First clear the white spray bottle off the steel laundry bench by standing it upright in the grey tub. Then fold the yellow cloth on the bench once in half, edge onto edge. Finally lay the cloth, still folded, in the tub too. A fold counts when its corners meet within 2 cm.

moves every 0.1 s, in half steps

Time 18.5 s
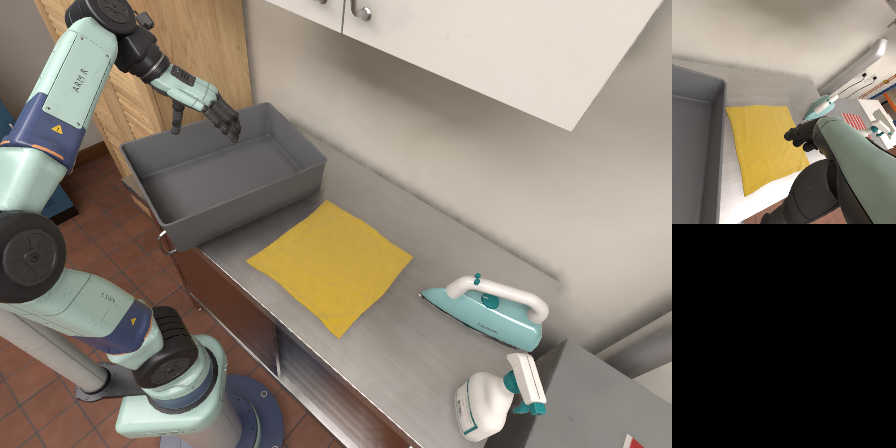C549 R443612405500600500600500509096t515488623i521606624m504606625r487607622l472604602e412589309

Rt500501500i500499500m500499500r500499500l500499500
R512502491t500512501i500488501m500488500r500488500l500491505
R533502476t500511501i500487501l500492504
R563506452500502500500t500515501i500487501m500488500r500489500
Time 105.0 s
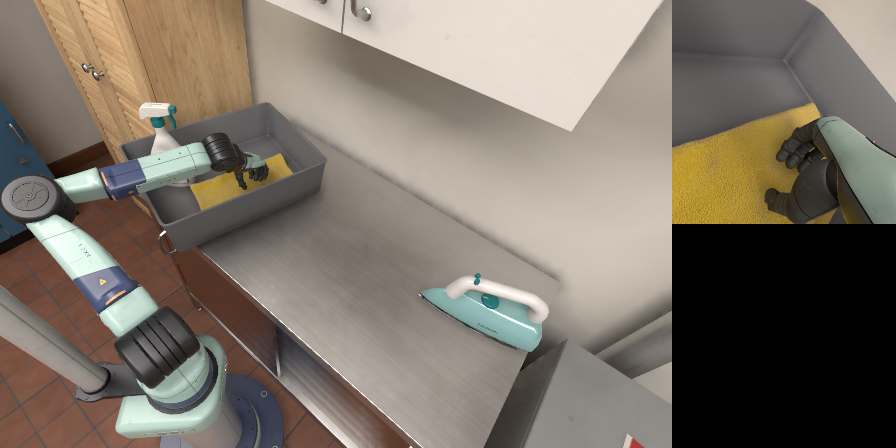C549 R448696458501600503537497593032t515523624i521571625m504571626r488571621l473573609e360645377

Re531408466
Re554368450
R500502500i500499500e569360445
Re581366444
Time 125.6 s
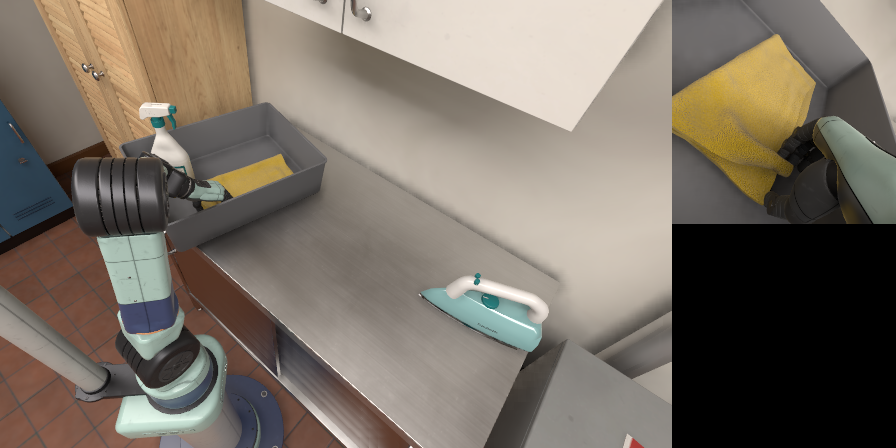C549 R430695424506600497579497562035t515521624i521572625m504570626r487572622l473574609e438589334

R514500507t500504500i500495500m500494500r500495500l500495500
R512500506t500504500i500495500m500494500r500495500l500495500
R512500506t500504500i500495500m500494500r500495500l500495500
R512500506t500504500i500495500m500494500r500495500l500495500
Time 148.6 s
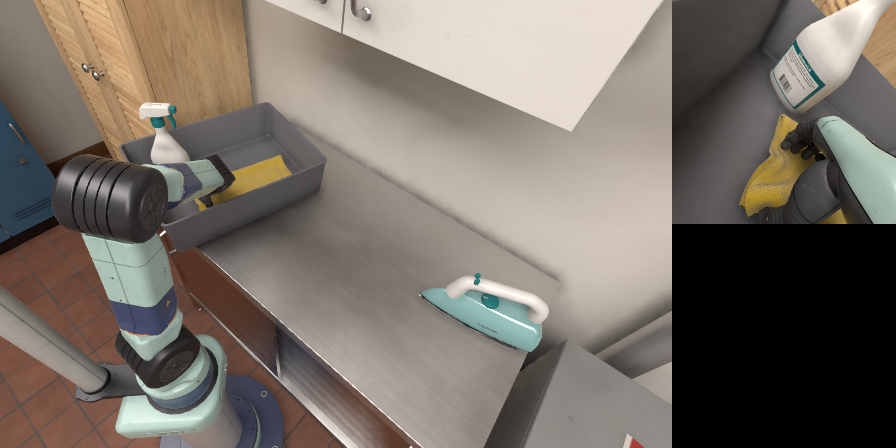C549 R422696431500600503444498583071t515504624i521589626m504593625r487591621l472592608e436588332

R496500507500500498500t500504500r500494500l500497501
R496500509500496500500m500495500
R498500509500492500500t501511500i500496500m500498500r500494500l500496500
R498500509500490500500t501521498i500491500m500495500l500496500
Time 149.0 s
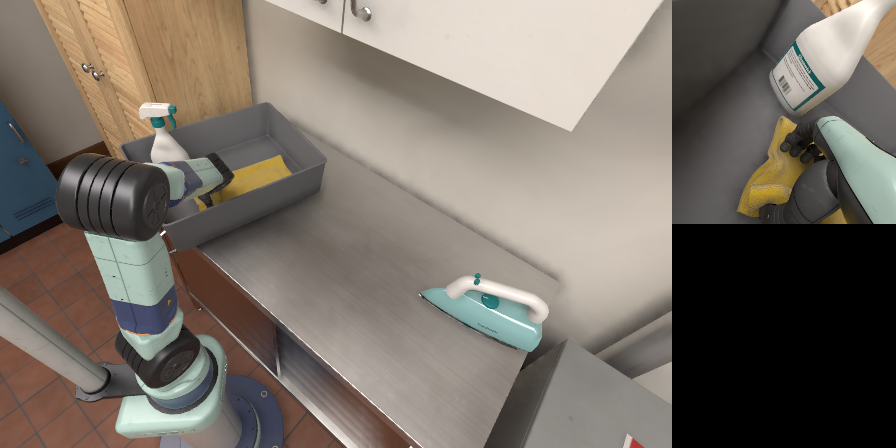C549 R421696432500600503443498582061t515511624i521585625m504588625r487586621l473587609e437588333

R498500509500488500500t501522498i500490500m500495500r500496500l500496500
R498500511500488500500t500512499m500494500r500494500l500495500
R498500511500488500500i500494500m500494500r500491500l500492500
R498500511500488500500t499498501m500494500r500491500l500491500
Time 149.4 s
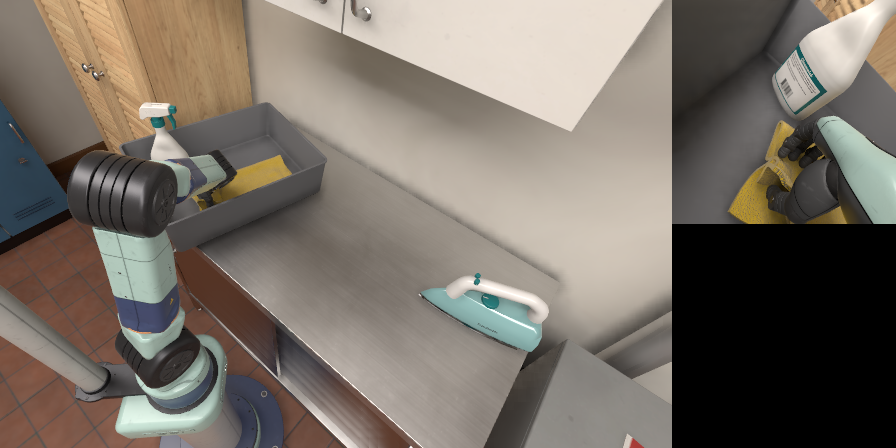C549 R421696434500600503438498578037t516527623i521576625m504581625r487578622l473580609e439589335

R498500509500488500500t499497501r500493500
Ri500498500r500495500l500495500
Rm500498500r500496500l500496500
R500502502t500499500
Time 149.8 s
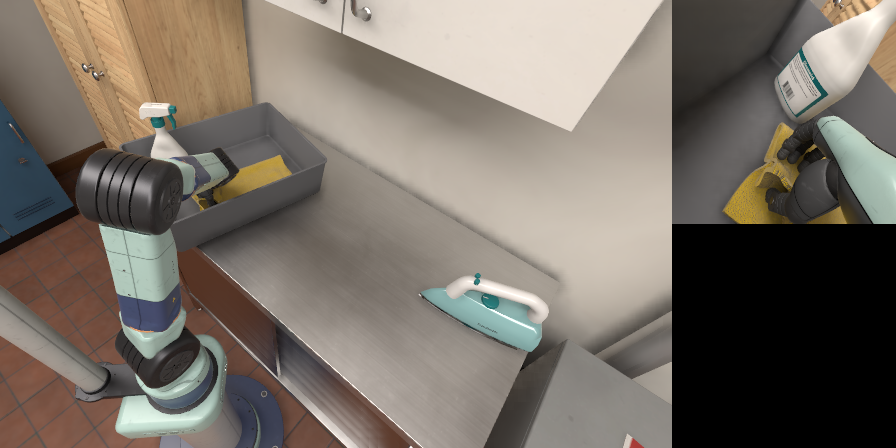C549 R421696434500600503434498575036t515524624i521574625m504577625r487571622l473573609e440589337

hold
Rt500499500r500499500
hold
Rt500497500i500501500m500501500r500501500l499501500
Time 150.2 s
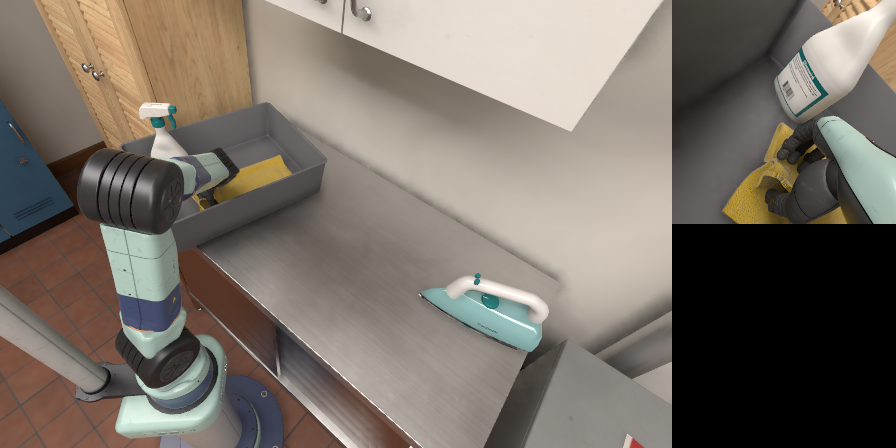C549 R421696435500600503434498575037t515523624i521573625m504576625r487570622l473572609e440590337

R500500498500502500500t500491501i500508501m500506501r500509501l500506501
R501500498500504500500t500483501i500514501m500512501r500517501l499517500
Rt500483500i500515500m500513500l500518499
R501502498500506500500i500513499m500511500r500512499
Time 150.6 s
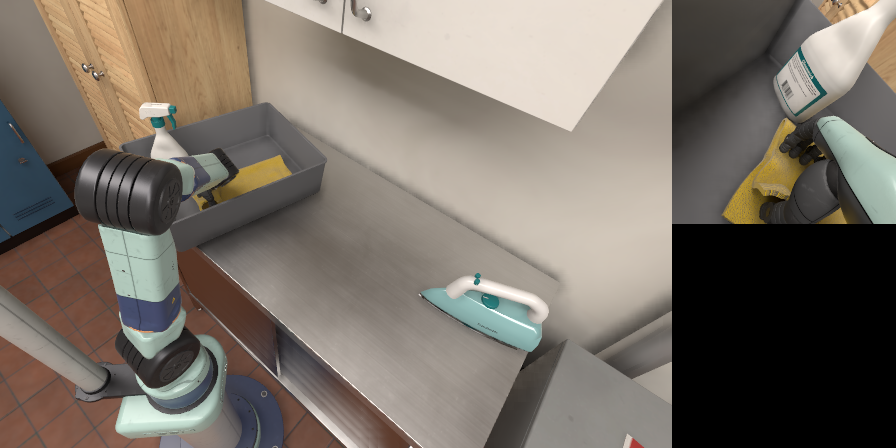C549 R421696434500600503436498576065t515507625i521587626m504588625r487586623l472590609e440589336

Ri500509498m499507499r500507499
R500502498500506500500
R500500498i501503499l500501500
R500500498500506500500i501501500m500501500
